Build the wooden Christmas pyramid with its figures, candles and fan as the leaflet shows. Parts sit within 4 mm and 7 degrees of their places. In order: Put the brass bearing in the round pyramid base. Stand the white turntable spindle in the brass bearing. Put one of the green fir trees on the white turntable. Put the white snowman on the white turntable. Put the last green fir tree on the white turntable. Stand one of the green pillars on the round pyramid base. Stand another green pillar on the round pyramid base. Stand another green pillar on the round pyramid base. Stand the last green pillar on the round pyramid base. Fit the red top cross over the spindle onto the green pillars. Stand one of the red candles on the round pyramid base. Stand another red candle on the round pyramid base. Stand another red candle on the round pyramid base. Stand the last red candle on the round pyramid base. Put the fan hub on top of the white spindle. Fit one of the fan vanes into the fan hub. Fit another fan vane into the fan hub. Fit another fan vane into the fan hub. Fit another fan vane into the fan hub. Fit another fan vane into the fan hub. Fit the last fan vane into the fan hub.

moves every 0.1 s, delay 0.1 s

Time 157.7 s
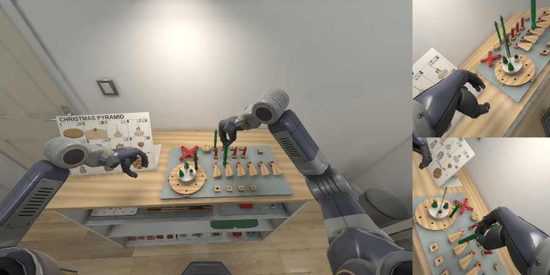C541 R519592345500600501444499583001t515538623i522548623m504560626r490543556l478542550e589591299 L435613330513599495464500407036t515479624i524428625m506427625r490460566l479461560e382595247

R472504475500504500500
R472505477500503500500t499522490m500481490
R473507481500503500500
R476510486t500519492i500502500m498483491
R479510491500501500500t503514495i502507503m494481491
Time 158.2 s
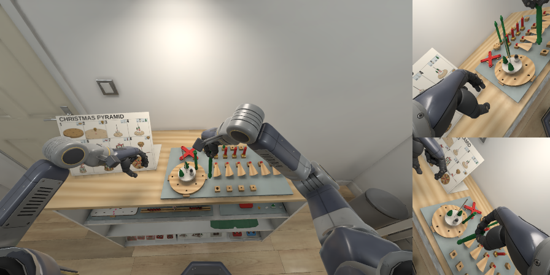C541 R503595333500600501450499587001t511538623i522546622m512562627r490543556l478542550e579591304 L435613330513599495464500407036t515479624i524428625m506427625r490460566l479461560e382594247

R482510496t504514495m493479489e488500504
R483511499t504513495
R484512500i500501500
R487511500t498514495i498493497m506485492
R491510500
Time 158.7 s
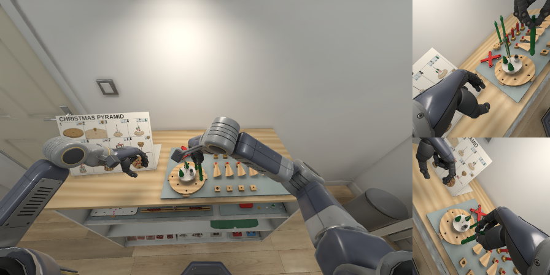C541 R492601331501600501451499587000t518539623i523552625m500556624r490543556l478542550e572592306 L436613330513599495464500407036t515479624i524428625m506427625r490460566l479461560e382594247

R496510499t493515494m504485492
R499510499i499497499m498485493
R500508500t503516494i499495498m498497500
R499506500t504518492i499493497m498496499
R501497499t501499502i501501502m501502504r500497511l501497509
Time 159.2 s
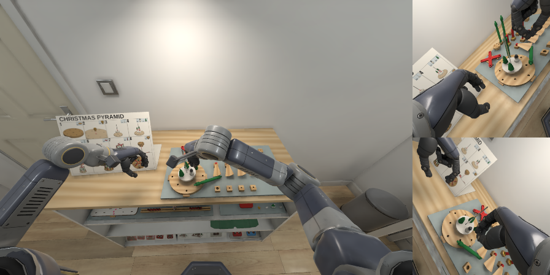C541 R489607331501600501451499587000t514542622i522550624m506550622r490543556l478542550e570595304 L436613330513599495464500407036t515479624i524428625m506427625r490460566l479461560e382594248

R502495498t501499502m501500503
hold
Rt501504499i500497499m500499499r500500502
Rt501514495i498492497m499494497r500501498l500501499
Rt503524490i497488495m498490495r500500497l500500497
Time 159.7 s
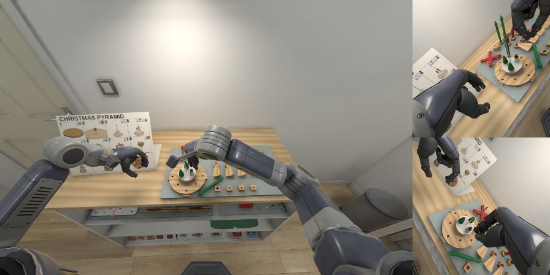C541 R489607331501600501451499587000t515541624i524551626m507551625r490540566l479539559e570595305 L436613330513599495464500407036t515479624i524428625m506427625r490460566l479461560e382594247

Rt503527487i496487494m498488493r500500497
Rr500500497l501500497
R505497499t503521490i496490495m500491495l501501499
R513494500t501510495i498496497m498497497r500500501l500500501
R522490501t499495500i500506500m499507501
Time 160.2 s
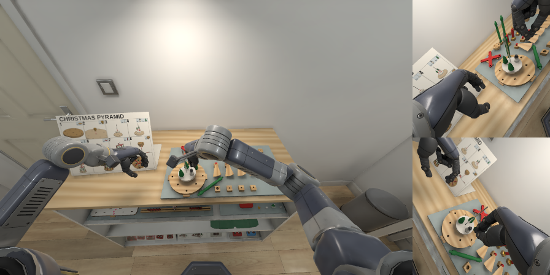C541 R491606331501600501451499587000t516545623i523551625m508548624r490541562l480539556e572595304 L435613330513599495464500407036t515479624i524428625m506427625r490460566l479461560e382594247

R530486503t499487501i501511500m499512501r500499503
R534485507500499500500t499489502i501508501m500510502r500500502l500500502
R534486513499498501500t499488501i500509500m500511501r500500502e525497491
R532490520498496502500
R530494525497495503500t500495500i500505500m500505500l500500501
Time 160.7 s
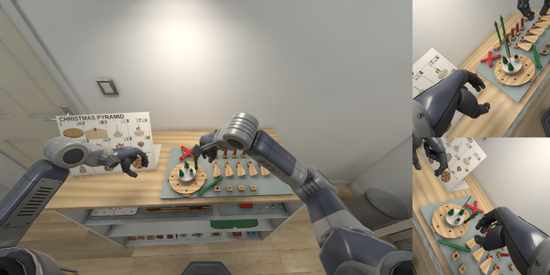C541 R505600335500600501450499587013t515533624i524561626m507561625r490540565l479539558e582594301 L436613330513599495464500407036t515479624i524428625m506427625r490460566l479461560e382594248

R529496527497495503500t500496500i500503500m500503500
R529497528498495503500i500502500
R529497528498494503500i500502500m500502500
R529497527498494503500
R529497527498495503500t500498500i500502500m500502500
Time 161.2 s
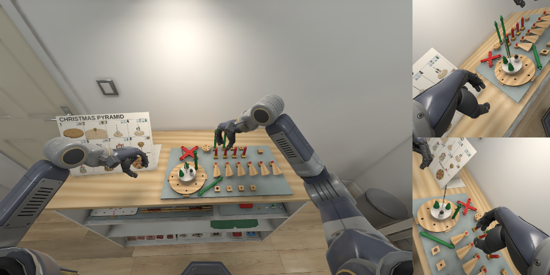C541 R521598350494600495441501581024t515527624i524566625m507567625r490540566l479539559e590595296 L435613330513599495464500407036t515479624i524428625m506427625r490460566l479461560e382594247

R529498527498495503500
R530498528498495503500
R530497528498495503500i500501500e504484507
R529496527498494503500t500498500i500502500m500502500
R528497527498494503500
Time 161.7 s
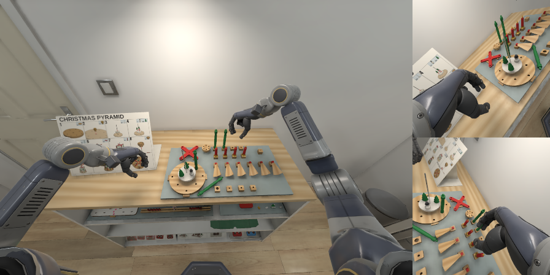C541 R539596368489599489432501573028t515525624i524569625m507569625r490540566l479539559e592587299 L435613330513599495464500407036t515479624i524428625m506427625r490460566l479461560e381595247

R524498524498495502500
R519498518498497502500
R512498511499498501500
R505499504
hold
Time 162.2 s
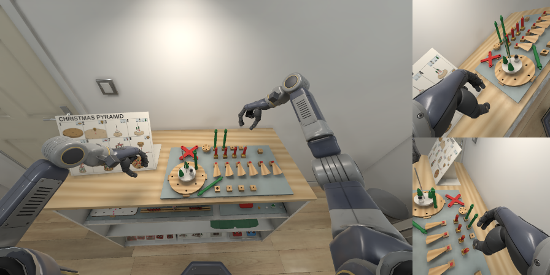C542 R547595379486598484427500568032t514524624i524570625m507570625r490540566l479539559e588580304 L434613330513599495464500407036t515479624i524428625m506427625r490460566l479461560e380595248

hold
L508499495500497501500t500499500i500501500
L517499492500493502500t500495499i500503499m500502499r500500499l500500499
L526500488500489503500t500497500i500503500m500503500r500501500l500499500
L532500484500486504500t500496500i500502500m500502500r500500499l500500499
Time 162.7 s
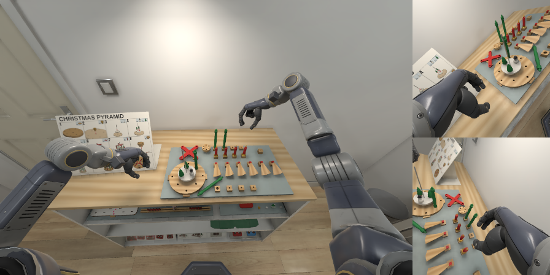C542 R547595379486598484427501568032t514524624i524570625m507570625r490540566l479539559e588580304 L439613328511599496472499404032t515476624i524430625m506428625r490460566l479461559e380594251

L534500482501484505500t500499501i500502501m500502501r500500501l500500501
L535500481501484505500t500498500i500501500m500501500r500499500l501500500
L535499482500484504500t500492498i500505499m500504499r500500498l500500499
L535499484500484504500t500499500i500502500m500502500r499500500l501500500e523486564
L535502487500485504500t500497500i500503500m500502500r500501500l500500499e530477568
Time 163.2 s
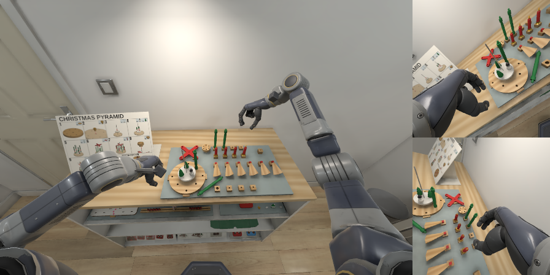C541 R549595378486598484427501568032t514524624i524570625m507570625r490540566l479539559e589579303 L457613319504600499498499400025t515472624i524433625m506431625r490459565l479461559e385591268

L534503492500485503500t500501501m500502500r500500501l500500501e538471567
L534506499500485502500t500499500m500501500e544473559
L535509504500486500500t501493498i500504499m500504499r500499498l500500499e546477547
L536512507500487500500t500499500i500501500m501500500r500500501l501500500e546479537
L535512509500487500500t500495499i500503499m500502499r500500499l500500499e547480530
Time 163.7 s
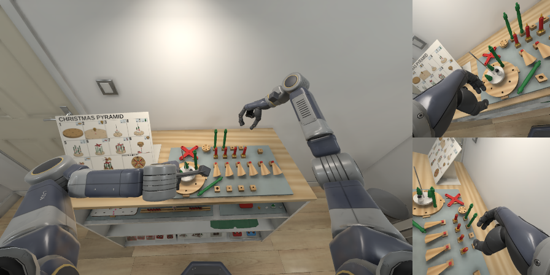C542 R547596379486598484427501568032t514524624i524570625m507570625r490540566l479539559e588580304 L474616317500600500526500404019t515469624i524436625m506435625r490460565l479461559e405579302

L534511509500487500500t499502501i500499501m500500501r500500501l500500501e546481524
L534511509500487499500t500496499i500502499m500503499r500500499l500500499e545483519
L533512509500487499500t500502500i500499500m500499500r500500501l500500501e544483514
L530512509500487499500t500502500m500499500e541485510
L524513509500489500500t500504501i500498501m500500501e533488506
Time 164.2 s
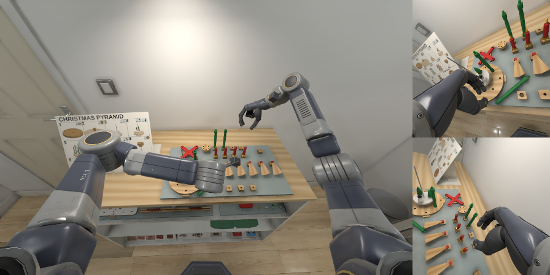C542 R547596379486598484427501568032t514524624i524570625m507570625r490540566l479539559e587580304 L493624323499600500550500413013t515466623i524438624m506437624r490460565l479461559e431568315

L517515508500492500500m500501501e525492503
L510514506e516490501
L505513503e509492501
L502514503
L500515504
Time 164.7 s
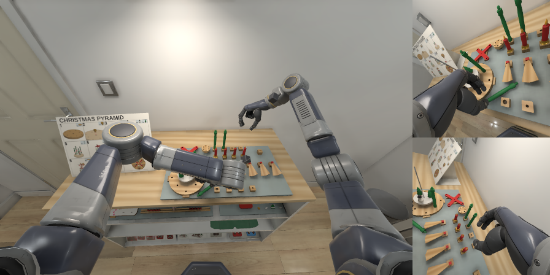C542 R547597379486598485427500568032t514524624i524570625m507570625r490540566l479539559e587581303 L502633327499600500560500420018t515470624i524436625m506437625r490460566l478461560e444564317

L499514504e500505500
L499515503
L499512502
L499509500
hold
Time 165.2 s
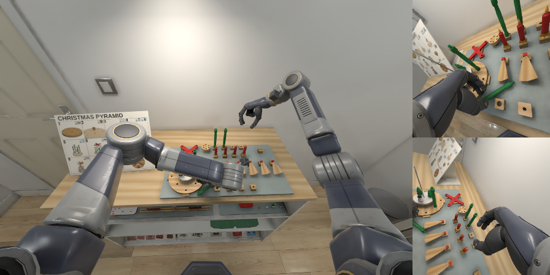C542 R549596379486598484426500568032t514524624i524570625m507570625r490540566l479539559e590580304 L505640330499600500561500420018t515470624i524436625m506437625r490460566l478461560e448567316

hold
hold
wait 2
L498499500
hold
hold
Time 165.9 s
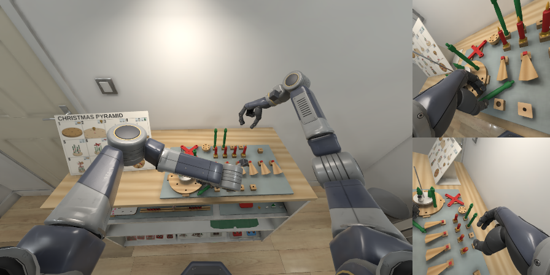C542 R549596379486598484426500568032t514524624i524570625m507570625r490540566l479539559e590581304 L505641330500600500560500420018t515470624i524436625m506437625r490460566l478461560e448567316

hold
L499500499
L499501499
L500502499
L501503499
L500504499
L500503499
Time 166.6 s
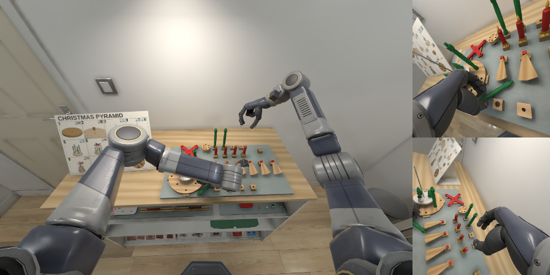C542 R549596379486598484426500568032t514524624i524570625m507570625r490540566l479539559e590581304 L505642330500600500561500420018t515470624i524436625m506437625r490460566l478461560e448568316

L499503499
L499504500
L499504500
L499503499
L499503499
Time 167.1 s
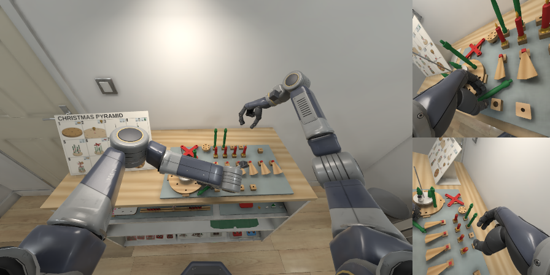C542 R549596379486598484426500568032t514524624i524570625m507570625r490540566l479539559e590581304 L505644330499600500561500420018t515470624i524436625m506437625r490460566l478461560e449569316

L500503499
L500503499
L499504499
L499504498
L499499499
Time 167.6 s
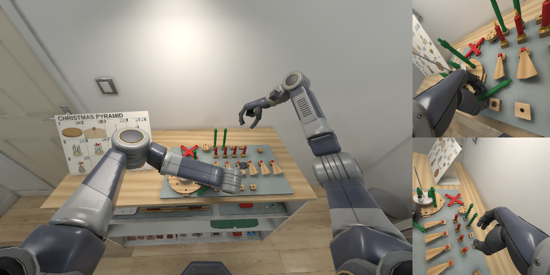C542 R549596379486598484426500568032t514524624i524570625m507570625r490540566l479539559e590581304 L505646331499600500561501420018t515470624i524436625m506438625r490460566l478461560e449570316

L499499499m500499501
hold
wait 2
Lm500499500
L499500498t500499500i500501500m500501500
Lt500495499i500503499m500503499r500500499l500500499
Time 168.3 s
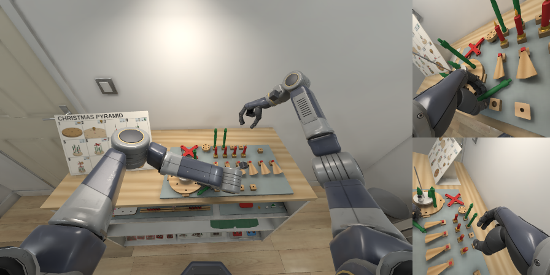C542 R549596379486598484426500568032t514524624i524570625m507570625r490540566l479539559e590580304 L505646331499600500560500420018t515470624i524436625m506437625r490460566l478461560e449570316

L499500498t501490498i499505499m500505498r500500497l501500497
L500500497t501486496i499507498m500508497
Lt501488496r500500497l501499497
Lt500496499i500503499m500503499r500500497l501500497
L499501499t499500500i500501500m500502500
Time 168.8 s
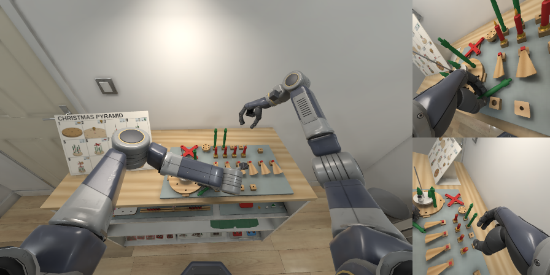C542 R549596379486598484426500568032t514524624i524570625m507570625r490540566l479539559e590580304 L505646330500600500561500420006t516462622i523441624m506441624r490460563l479461556e449570316

L499502499r500499498l500499498
L499503499
Lt500498500i500502500r500499499
L499499499r500499498
Ll500499499
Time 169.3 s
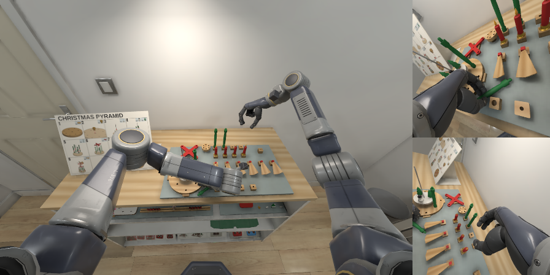C542 R549596379486598484426500568032t514524624i524570625m507570625r490540566l479539559e590581304 L505646330500600500561500420008t515464623i523441625m507441624r490459560l479460554e449571316

Lt501496499m499503499
Li500502499r500499499l500500499
Ll500500499
Lm500503499
L500500499t500497500m500502500
Lt500499500i500501500m500501500
L500500498t500501500i500499500m500499500l500500501
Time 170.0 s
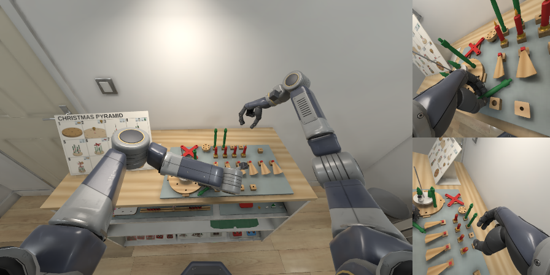C542 R549596379486598484426500568032t514524624i524570625m507570625r490540566l479539559e590580304 L505646330499600500561500420008t515464624i524441625m506442625r490458558l478459552e449570316

Lt500502499i500497500m500498499
Lt500502500i500498500m500498500
hold
L499499499m500499500
hold
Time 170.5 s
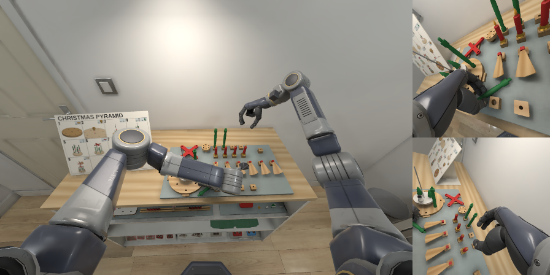C542 R549596379486598484426500568032t514524624i524570625m507570625r490540566l479539559e590580304 L506646330500600500560500420012t515466624i524439625m506439625r490458558l478459553e449571316

L499500499
L499501498t500501500i500499500m500499500r500500502l501501502
L499502498t500502500m500498500r500500503l501501503
Ll501502503
L499501499m500499501r500500502l500500502
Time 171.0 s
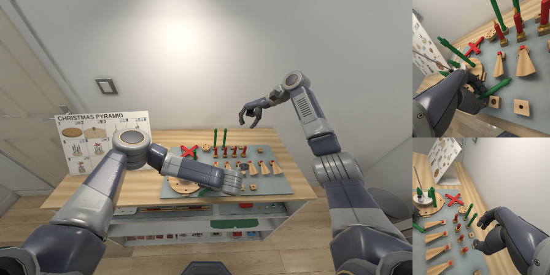C542 R549596379486598484426500568032t514524624i524570625m507570625r490540566l479539559e590580304 L506646329500600500560500420014t515468624i524438625m506439624r490458560l479460555e449571316

L499502500m500499501r500501501l500500501
L499502500m500498501r500501501l500500501
L499502499r500501501
L498502499m500497501
L498502500r500501501
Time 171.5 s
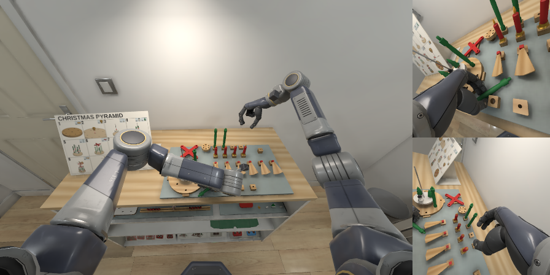C542 R549596379486598484426500568032t514524624i524570625m507570625r490540566l479539559e590581304 L506647329499600500560500420015t515468624i524438625m506439624r490459562l479461557e449571316

L498502500
L498502500m501496502
L498502499
hold
L498502500m500496501
hold
L499500499
L498500500t500500501
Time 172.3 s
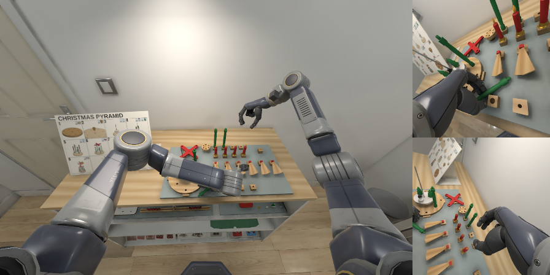C542 R548595378486598484427500568032t514524624i524570625m507570625r490540566l479539559e588580303 L504646328499600500560500420015t515468624i524438625m506438625r490460563l479461557e447571315

L498500500m500496501
hold
hold
Lt501501500
Lt500497500i500502501m500501501r500500503l500500502
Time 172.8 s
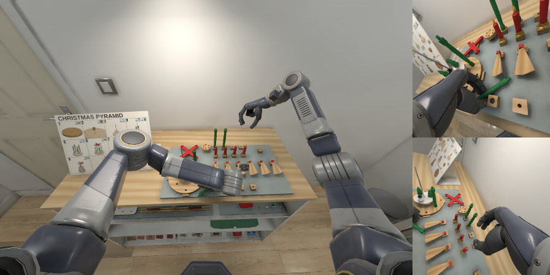C542 R548595378486598484427500568032t514524624i524570625m507570625r490540566l479539559e588580302 L504646328500600500560500420015t515468624i524438625m506437625r490460563l479461557e447571315

Lt500495500i500503500m500504500
Li500504500m500505500
Lt500498500i500501500m500506500
L498501500t500493498i499502500m500502499
Lt501485495i499505498m499505497r500500498l500500499
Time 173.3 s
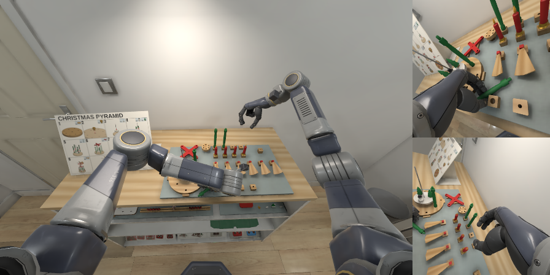C542 R548595378486598484427500568032t514524624i524570625m507570625r490540566l479539559e588580302 L504646328500600500560500420013t515468625i524439626m507441626r490460566l479461559e447571315

Lt502478492i498509497m499508495r500500497l501500497
Lt502478492i498510496m499510495
Lr500500497
L498498499r500500497l500500498
L499497500l500500498
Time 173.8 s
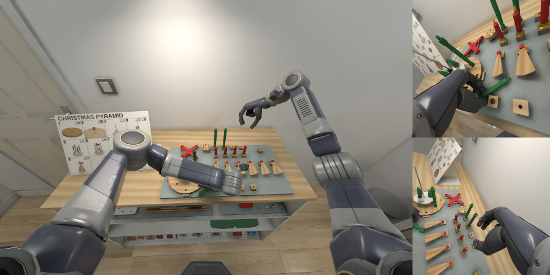C542 R549596379486598484426500568032t514524624i524570625m507570625r490540566l479539559e590580304 L506647330500600500561500420010t515465624i523440625m506440625r491460563l479461556e449572316

L499496500r499500497l500500498
L499495499l500499498
L499494499r500499497l500499498
L499493499
L499492499r500499498l500499498
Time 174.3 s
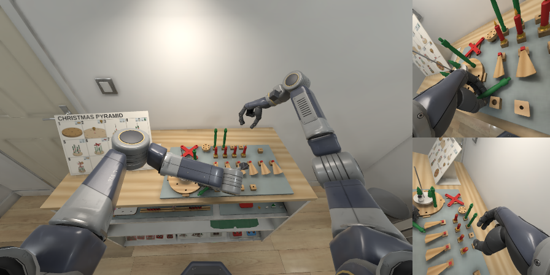C542 R549596379486598484426500568032t514524624i524570625m507570625r490540566l479539559e590580304 L505645330499600500561500420010t515465624i523440625m506440625r490460559l479460553e449571316

L500490499
L500489499
L499490499r500499499
L499490499
L500492499
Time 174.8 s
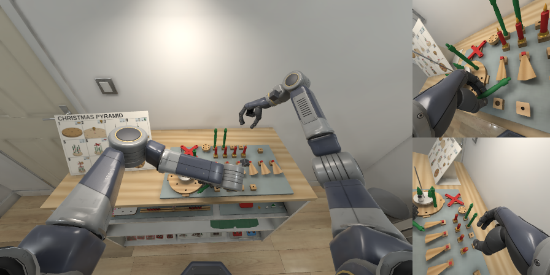C542 R549596379486598484426500568032t514524624i524570625m507570625r490540566l479539559e590581304 L506640330499600500561500420010t515465624i523440625m506440625r490458557l478459551e448569316

L499494499
L499497499
hold
hold
L498493497e499493500
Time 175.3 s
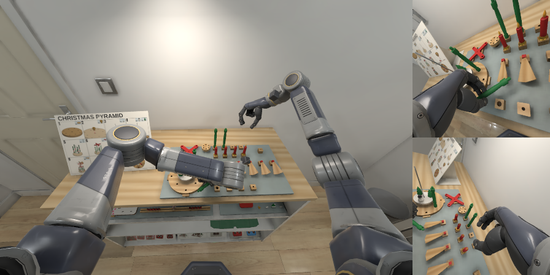C542 R549596379486598484426500568032t514524624i524570625m507570625r490540566l479539559e590581304 L506638330500600500560500420010t515465624i523440625m506440625r490458556l478459551e448568316

L497485496
L495480494501500498500
L493478493502502496500e487482500
Re498501503 L491480493504504493500e482474499
L490486493506505491500
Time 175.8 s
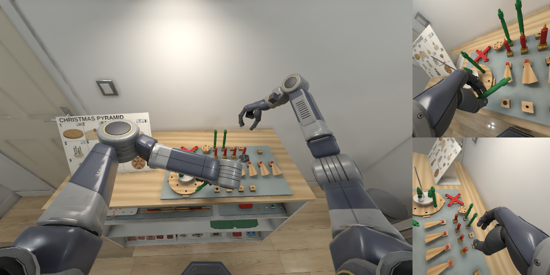C542 R547597379486598484427500568032t514524624i524570625m507570625r490540566l479539559e587581304 L501629327506600503558499418010t515465624i523440625m506440625r490458556l478459551e440559316

L489489493507506490500
L489488494507507489500t501480493i499510497r499499499
L487490493506507489500
L487491493506506489500e462504489
L487492494507506489500
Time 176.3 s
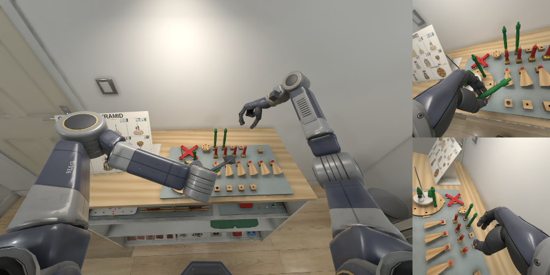C542 R549596379486598484426500568032t514524624i524570625m507570625r490540566l479539559e590581304 L498622325525596513548499412010t514465624i523440625m506440625r490457556l478459551e428556313

L486493495507506489500
L485494496506505488500
L485496496504504487500e457503475
L483497497504503487500
L482498498505503487500
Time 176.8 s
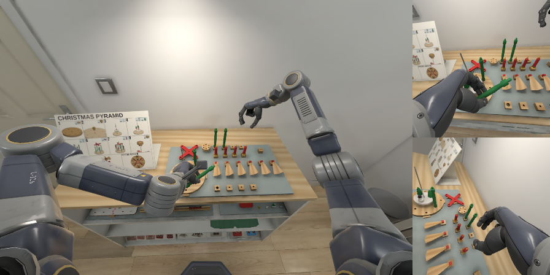C542 R549595379486598484426500568032t514524624i524570625m507570625r490540566l479539559e590580304 L491618323550584520539499408010t514465624i524440625m506440625r490457556l478459551e401558299

L481500498504503486500
L481500499504503486500e458510449
L481500500505503487500
L482500500505503487500
L482500500504503487500
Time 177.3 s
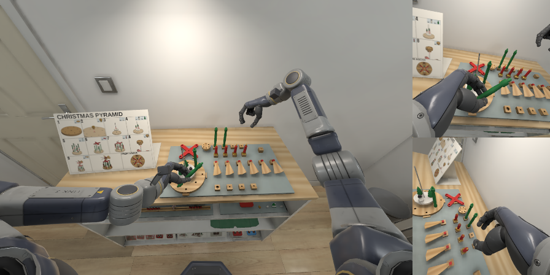C542 R549594379486598484426501568032t514524624i524570625m507570625r490540566l479539559e590580305 L482616323569569523534498406010t514465624i524440625m506440625r490457556l478459551e383563277

L482501501504503487500
L482501501504503486500
L481501500504503486500
L482501500505504487500
L483501501505504487500
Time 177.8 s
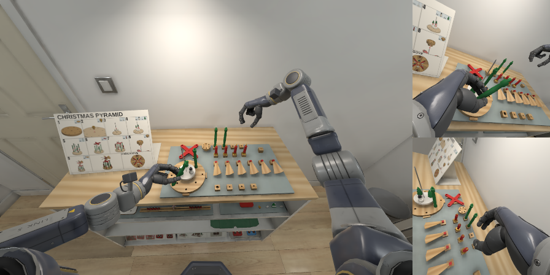C542 R548593378486598484427501568032t514524624i524570625m507570625r490540566l479539559e588579303 L471615323585547523527498404010t514465624i524440625m506440625r490457556l478459551e373574243

L482502501504503487500
L483502500504503487500
L485502501504503486500
L488503502504503487500e518528484
L495505504504498488500
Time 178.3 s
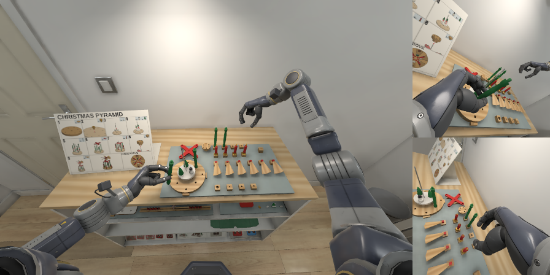C542 R548593378486598484427501568032t514524624i524570625m507570625r490540566l479539559e588579303 L462616324596521520521500402010t514465624i524440625m506440625r490457556l478459551e379588224

L501508506503494489500e523533491
L505510508503492489500e517526500
L507511508503492490500e513520505
L507511506502494494500e510516506
L506510504
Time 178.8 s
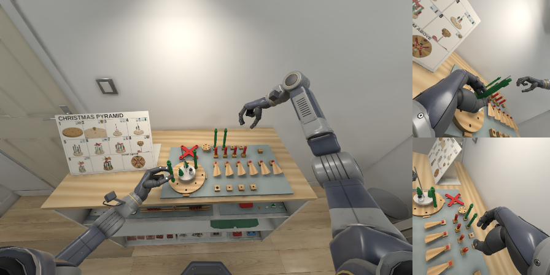C542 R548595378486598484427501568032t514524624i524570625m507570625r490540566l479539559e588580303 L463621329595500532532500405010t514465624i524440625m506440625r490457556l478459551e390606220

L504508502
L503506501
L502503500
hold
hold
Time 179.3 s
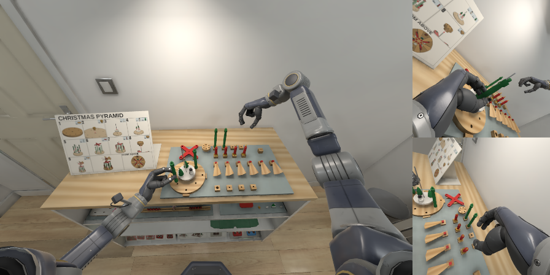C542 R548595378486598484427501568032t514524624i524570625m507570625r490540566l479539559e588580303 L465625330594500533533500406010t514465624i524440625m506440625r490457556l478459551e392609221

L500500499
L500501499
L500503499t503480492
L501504499
L501504499
L501504499
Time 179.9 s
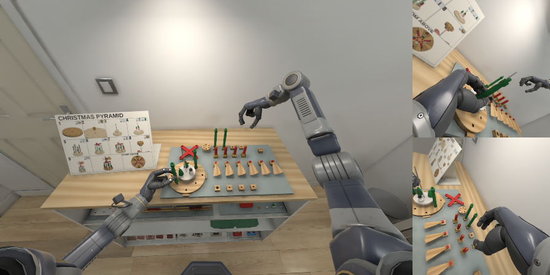C542 R548595378486598484427501568032t514524624i524570625m507570625r490540566l479539559e588580303 L465627330594500533533500406010t514465624i524440625m506440625r490457556l478459551e392610222

L501503499
L501502499e497498504
hold
hold
hold
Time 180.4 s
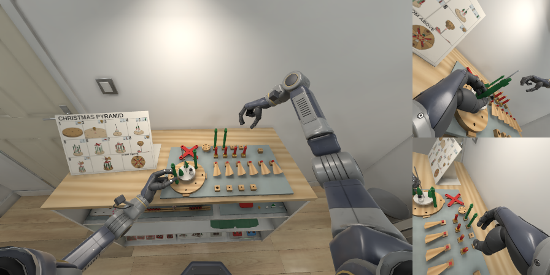C542 R548595378486598484427501568032t514524624i524570625m507570625r490540566l479539559e588580303 L465628330594500533533500406010t514465624i524440625m506440625r490457556l478459551e392610223

hold
hold
L501500498
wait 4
L500500500
L500501500
L500502500
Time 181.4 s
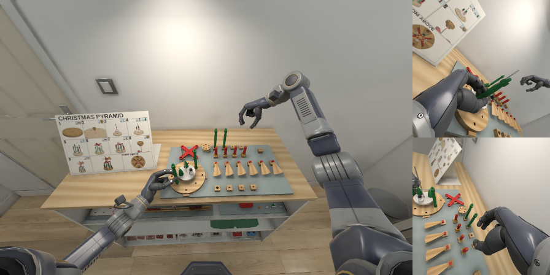C542 R548595378486598484427501568032t514524624i524570625m507570625r490540566l479539559e588580303 L465628330594500533533500406010t514465624i524440625m506440625r490457556l478459551e392610223

L500503499
L500503499
L500502499
L500502499
L500503499t503481493i498511496m500511495
